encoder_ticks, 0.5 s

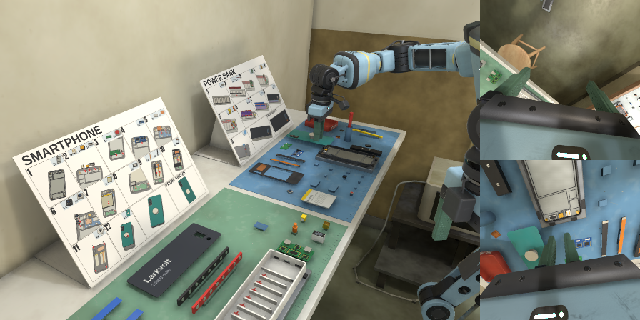R joints 86 62 -75 100 -103 85 -122, 476 -374 881, 0 0 -100, 36 93 0, 17. L joints 124 93 -90 138 -81 99 -119, 290 389 1041, 0 0 -100, -25 97 0, 110. Torso joints 455. Base. Camera 530 855 1418, 15 -87 -46, -98 -17 0
3022,2756,1195,3185,882,3015,662,17,3457,3107,1023,3621,1131,3179,691,110,455,0,0,2048

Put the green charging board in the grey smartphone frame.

3061,2634,1206,2931,880,3023,530,17,3456,3107,1023,3621,1131,3178,691,110,455,0,0,2048
